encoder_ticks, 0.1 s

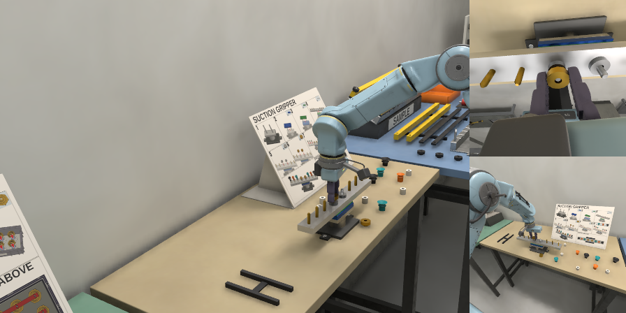R joints 10 38 20 89 -33 65 -11, 619 27 108, 0 0 -100, 14 -99 0, 25. Torso joints 498. Base. Camera 28 1241 715, 56 -76 -34, -81 -58 -5
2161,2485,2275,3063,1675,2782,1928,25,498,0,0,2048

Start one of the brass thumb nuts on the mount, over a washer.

2108,2486,2194,3046,1739,2779,2201,0,498,0,0,2048
